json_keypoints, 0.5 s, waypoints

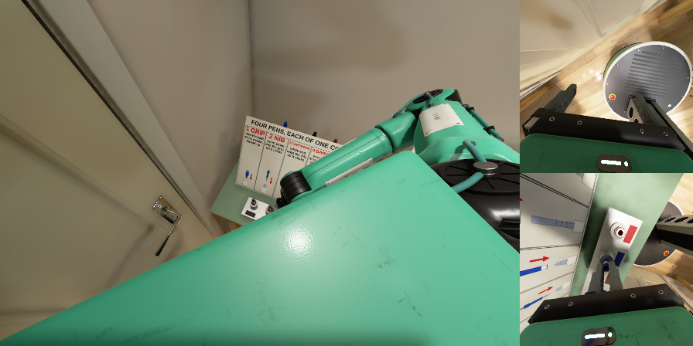R 297 -229 887, 0 0 -100, -95 32 0, 11. L 130 289 646, 0 0 -100, 0 -100 0, 110. Base. Head -26 60. Camera 112 -29 1618, 45 -22 -87, -43 -90 0
{"right": {"points": [297.1, -228.5, 1006.6, 311.8, -233.6, 886.7, 282.8, -223.8, 886.6]}, "left": {"points": [129.7, 289.3, 766.2, 130.0, 224.2, 646.2, 130.0, 354.2, 646.2]}, "base": [0.0, 0.0, 0.000], "head": [-0.450, 1.050]}

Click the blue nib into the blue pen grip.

{"right": {"points": [297.2, -228.2, 1000.8, 307.0, -231.6, 880.8, 288.0, -225.2, 880.8]}, "left": {"points": [130.0, 288.8, 766.6, 129.8, 223.9, 646.6, 129.8, 353.9, 646.7]}, "base": [0.0, -0.2, 0.000]}
